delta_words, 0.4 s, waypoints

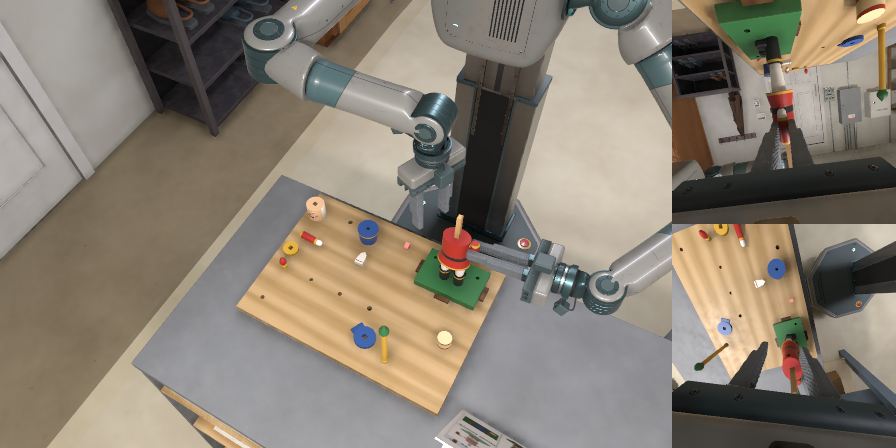R 120 1001 716, 4 100 -6, 82 0 57, 57. L 211 1070 665, -88 8 47, -47 -1 -88, 17. Base. Camera 2101, -6 82 57, 100 7 0

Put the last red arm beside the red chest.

R left 89 down 21 away 39 tipaway 1 cw 42 tipright 7 L down 1 tipaway 0 close 16 B500500500
